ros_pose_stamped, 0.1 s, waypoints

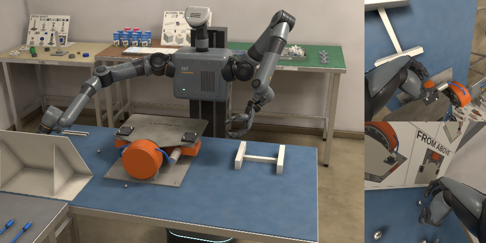R 622 -644 16, -3 0 -100, 71 -70 -2, 13, tips 17 26 107, 26 67 109, 6 44 75, -13 40 67. L 416 209 172, 49 -86 -14, -15 -24 96, 34, tips 17 -22 124, 26 -72 125, 6 -72 124, -15 -72 121. Base. Camera 2114 516 990, -87 -27 -41, -28 96 -3
right_pose: {position: {x: 0.6216, y: -0.6444, z: 0.0164}, orientation: {x: -0.922, y: -0.387, z: 0.013, w: 0.003}}
right_gripper: {position: 0.0129}
right_thumb: {thumb_x: 0.0173, thumb_y: 0.0259, thumb_z: 0.1075}
right_index: {index_x: 0.0258, index_y: 0.0669, index_z: 0.1086}
right_middle: {middle_x: 0.0056, middle_y: 0.0438, middle_z: 0.0746}
right_ring: {ring_x: -0.0131, ring_y: 0.0402, ring_z: 0.0671}
left_pose: {position: {x: 0.4159, y: 0.2095, z: 0.1716}, orientation: {x: 0.749, y: 0.097, z: 0.246, w: 0.607}}
left_gripper: {position: 0.0338}
left_thumb: {thumb_x: 0.0170, thumb_y: -0.0217, thumb_z: 0.1239}
left_index: {index_x: 0.0258, index_y: -0.0718, index_z: 0.1250}
left_middle: {middle_x: 0.0056, middle_y: -0.0722, middle_z: 0.1243}
left_ring: {ring_x: -0.0148, ring_y: -0.0721, ring_z: 0.1212}
base: {forward: 0.0000, left: 0.0000, turn_left: 0.000}

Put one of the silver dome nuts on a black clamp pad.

right_pose: {position: {x: 0.6268, y: -0.6408, z: -0.0036}, orientation: {x: -0.922, y: -0.388, z: 0.010, w: -0.004}}
right_gripper: {position: 0.0138}
right_thumb: {thumb_x: 0.0170, thumb_y: 0.0249, thumb_z: 0.1076}
right_index: {index_x: 0.0257, index_y: 0.0670, index_z: 0.1084}
right_middle: {middle_x: 0.0056, middle_y: 0.0438, middle_z: 0.0745}
right_ring: {ring_x: -0.0131, ring_y: 0.0395, ring_z: 0.0666}
left_pose: {position: {x: 0.4151, y: 0.2096, z: 0.1719}, orientation: {x: 0.749, y: 0.097, z: 0.246, w: 0.607}}
left_gripper: {position: 0.0341}
left_thumb: {thumb_x: 0.0169, thumb_y: -0.0225, thumb_z: 0.1230}
left_index: {index_x: 0.0259, index_y: -0.0717, index_z: 0.1250}
left_middle: {middle_x: 0.0056, middle_y: -0.0723, middle_z: 0.1243}
left_ring: {ring_x: -0.0149, ring_y: -0.0722, ring_z: 0.1212}
base: {forward: 0.0006, left: 0.0000, turn_left: 0.000}
